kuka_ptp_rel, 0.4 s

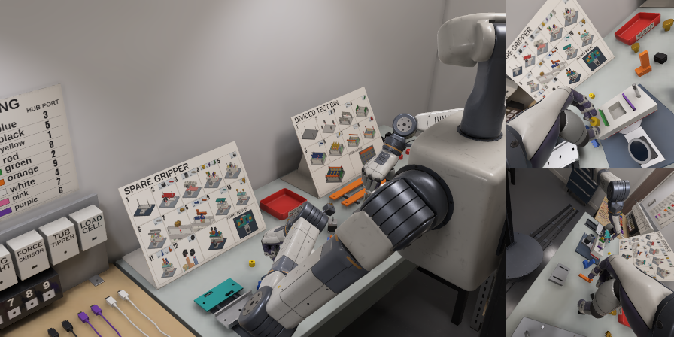R joints 46 74 -66 109 107 -56 -65, 415 -284 168, 0 0 -100, 8 100 0, 30, tips 15 15 124, 15 78 126, 7 43 75, -10 40 66, -21 39 59. L joints 30 26 -64 108 5 -81 66, 485 59 82, 0 0 -100, -100 0 0, 20, tips 15 -23 124, 24 -59 125, 7 -57 126, -10 -43 56, -22 -41 51. Torso joints 817. Base. Camera -325 947 1059, 63 -60 -50, -69 -72 0

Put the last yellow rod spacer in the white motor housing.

R: PTP_REL {A1 0.05, A2 -0.12, A3 0.00, A4 -0.11, A5 -0.04, A6 -0.09, A7 0.05}
R: GRIP(30.6)
L: PTP_REL {A1 5.19, A2 1.44, A3 2.81, A4 0.88, A5 8.89, A6 1.65, A7 -9.22}
L: GRIP(32.8)
L: SET_thumb({thumb_x 0.0, thumb_y -5.2, thumb_z 0.5})
L: SET_index({index_x -0.1, index_y -3.1, index_z -0.3})
L: SET_middle({middle_x -1.7, middle_y -2.2, middle_z 0.1})
L: SET_ring({ring_x 0.1, ring_y 2.6, ring_z 5.4})
L: SET_little({little_x -0.6, little_y 1.8, little_z 4.8})
